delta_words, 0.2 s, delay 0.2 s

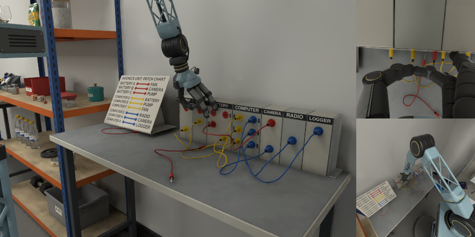R 67 248 1178, 29 94 16, 73 -11 -67, 0, tips 0 -14 158, 30 86 179, 0 4 156, -30 82 180. Base. Camera 412, 0 24 97, 100 1 0

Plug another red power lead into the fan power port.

R left 12 up 11 near 15 tipaway 0 open 16t500490499i500519492m500515504r500525489 B500500500
